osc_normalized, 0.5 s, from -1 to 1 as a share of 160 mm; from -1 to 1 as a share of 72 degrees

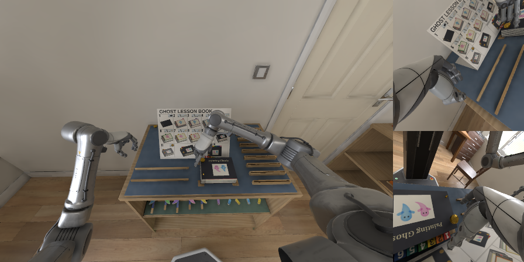R 555 -141 884, 7 0 -100, -58 81 -4, 74, tips 9 -10 133, 16 112 134, 7 47 80, -11 44 71. L 617 224 954, 0 0 -100, -74 67 0, 33, tips 15 -26 134, 26 -75 135, 7 -75 136, -11 -43 71. Base. Head -12 41. Camera 138 -17 1464, 73 -15 -67, -20 -98 0

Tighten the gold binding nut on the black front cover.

[0.005, -0.003, -0.082, 0.000, 0.000, 0.000, -0.42, 0.000, 0.000, 0.000, 0.000, 0.000, 0.000, 0.000, 0.000, 0.000, 0.000, 0.000, 0.000, 0.000, 0.000, 0.000, 0.000, 0.000, 0.000, 0.37, 0.000, 0.000, 0.000, 0.000, 0.000, 0.000, 0.000, 0.000, 0.000, 0.000, 0.000, 0.000, 0.000, 0.000, 0.000, 0.000, 0.000]
